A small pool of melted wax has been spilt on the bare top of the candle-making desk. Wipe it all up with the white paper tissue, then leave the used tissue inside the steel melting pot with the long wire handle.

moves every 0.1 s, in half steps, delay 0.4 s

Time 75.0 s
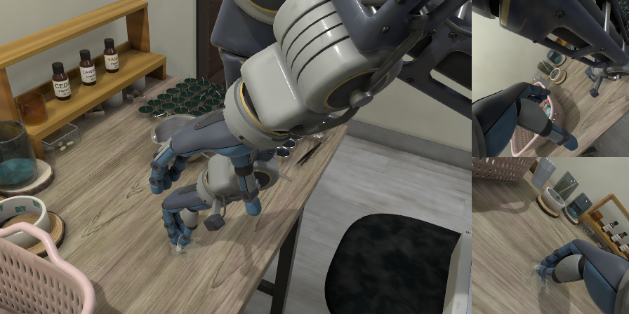C537 R483643383495599491411500545000t513534605i518545606m504546605r490545603e513521350 L497580339500600500589500455081t513510603i518411604m503411605r489410602e554469288

Rt501511497i499493498m500496499
Rt502517495i499490496m500495497
Rt502521493i499488495m501494496
Rm501494497
hold
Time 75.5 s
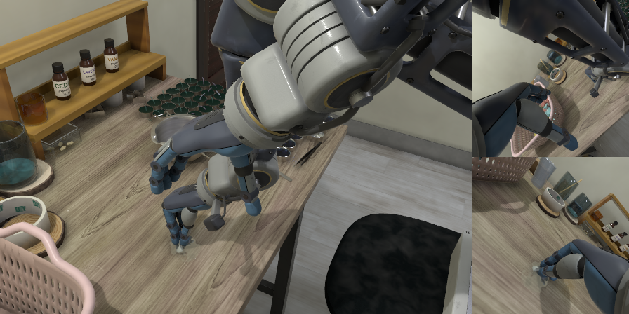C537 R483643383495599491411500545000t512533606i518543606m503541607r489539603e513521350 L497580339500600500589500455081t513510603i518411604m503411605r489410602e554469288

hold
hold
hold
hold
hold
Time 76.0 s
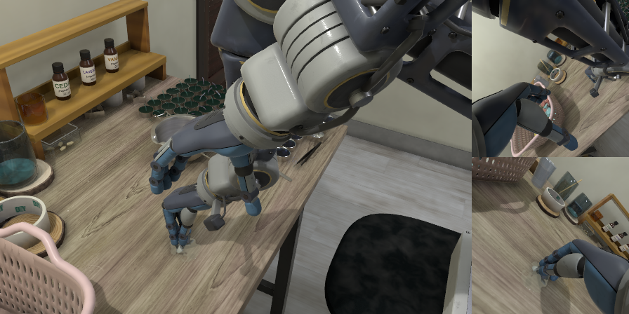C537 R483643383495599491411500545000t513535606i520543606m503542607r489538603e513521350 L497580339500600500589500455081t513510603i518411604m503411605r489410602e554469288

hold
hold
hold
hold
hold
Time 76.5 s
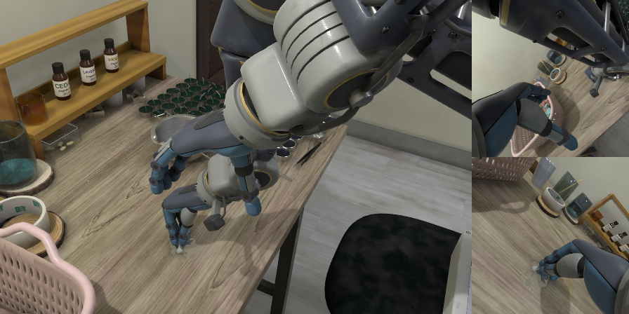C537 R483643383495599491411500545000t513535606i520543606m503542607r489538603e513521350 L497580339500600500589500455081t513510603i518411604m503411605r489410602e554469288

hold
hold
R496498504
R487498510
R484500513
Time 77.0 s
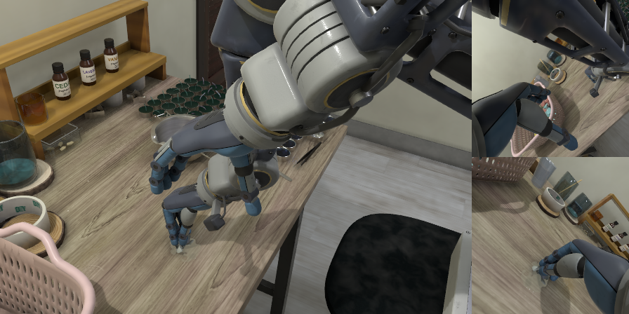C537 R483643383495599491411500545000t513535606i520543606m503542607r489538603e513521350 L497580339500600500589500455081t513510603i518411604m503411605r489410602e554469288

R487502513
R496506507
R501506499
R504504496
R506500494
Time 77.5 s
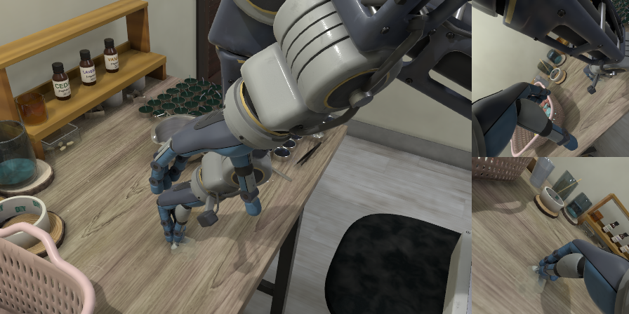C537 R480643385495599491411500545000t513535606i520543606m503542607r489538603e513522351 L497580339500600500589500455081t513510603i518411604m503411605r489410602e554469288

R507498496
R506496497
R506498497
R507498496
R507498496
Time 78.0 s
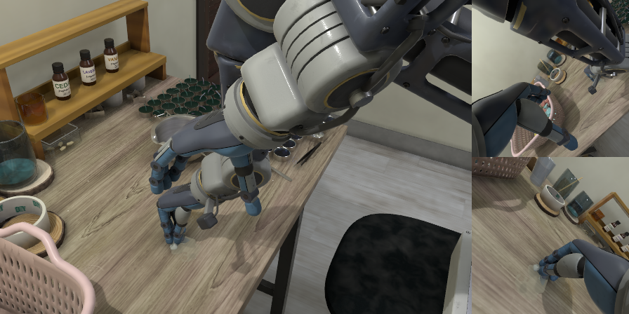C537 R481645385495599491411500545000t513535606i520543606m503542607r490538603e512523351 L497580339500600500589500455081t513510603i518411604m503411605r489410602e554469288

R507498496
R507498496
R506498497
R506498497
R507498496
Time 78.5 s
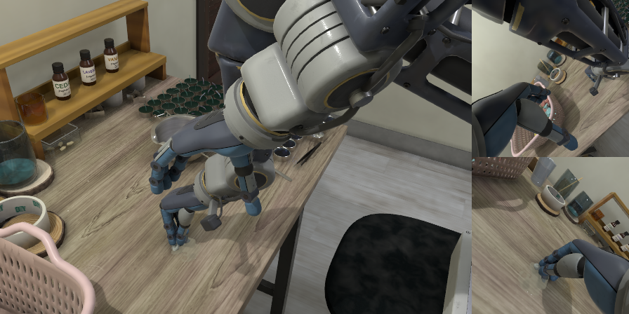C537 R482645384495599491411500545000t513535606i520543606m503542607r489538603e512523350 L497580339500600500589500455081t513510603i518411604m503411605r489410602e554469288

R507498496
R506498497
R507498496
R507498496
R506498494
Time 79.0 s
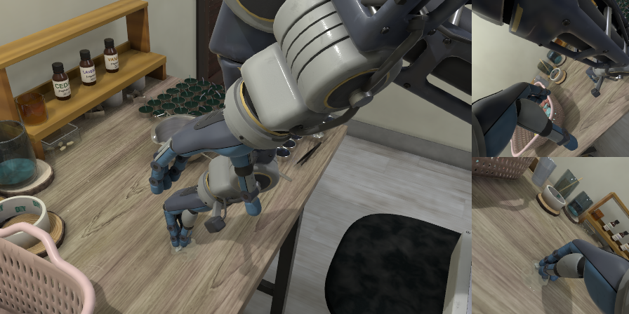C537 R483645383495599491411500545000t513535606i520543606m503542607r490538603e512523350 L497580339500600500589500455081t513510603i518411604m503411605r489410602e554469288

R504498496
R506498497e506496511
R507498496e507494516
R507498496
R507498496
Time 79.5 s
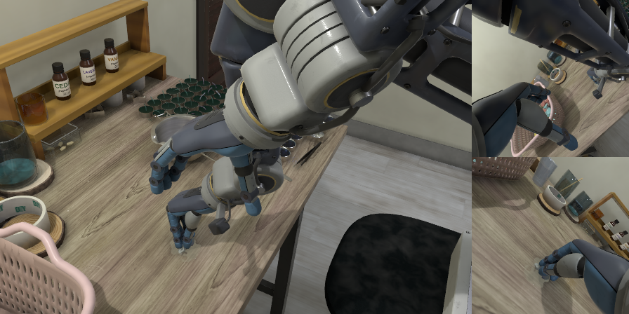C537 R485645382495599491411500545000t513535606i520543606m503542607r490538603e512523349 L497580339500600500589500455081t513510603i518411604m503411605r489410602e554469288

R507500496
R506498497
R506498497
R506498497
R507498496
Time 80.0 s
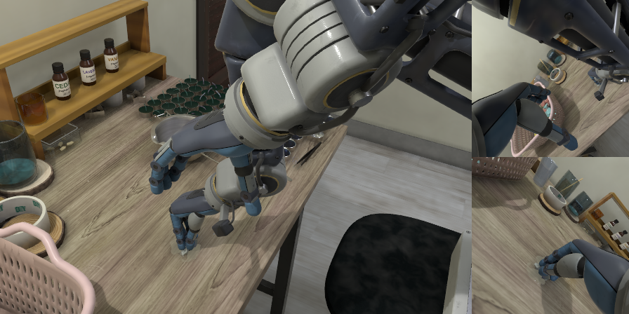C537 R486645381495599491411500545000t513535606i520543606m503542607r489538603e513522351 L497580339500600500589500455081t513510603i518411604m503411605r489410602e554469288

R507498496
R507498496
R507498496
R506498497
R506498497
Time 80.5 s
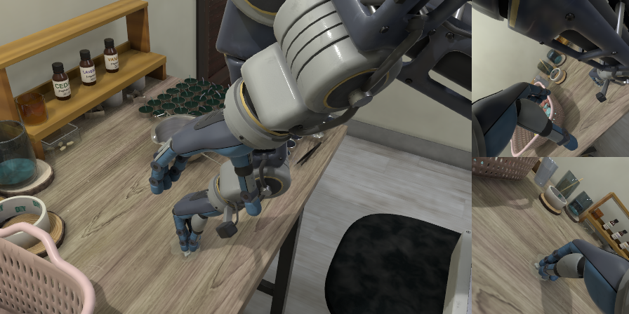C537 R488645381495599491411500545000t513535606i520543606m503542607r490538603e513522350 L497580339500600500589500455081t513510603i518411604m503411605r489410602e554469288

R506490497
R501482499
R487480501
R472482506
R458488511
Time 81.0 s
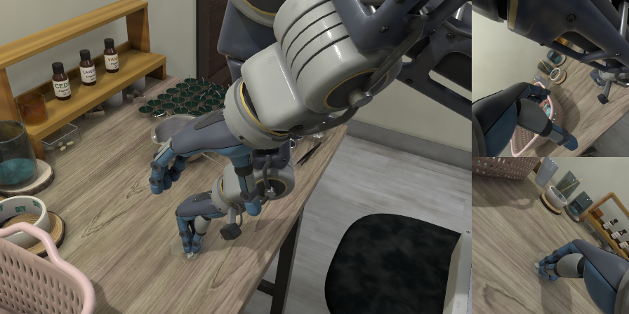C537 R489644380495599491411500545000t513535606i520543606m503542607r489538603e513521350 L497580339500600500589500455081t513510603i518411604m503411605r489410602e554469288

R455496514
R467508510
R486516503e496518510
R499516499
R504510499
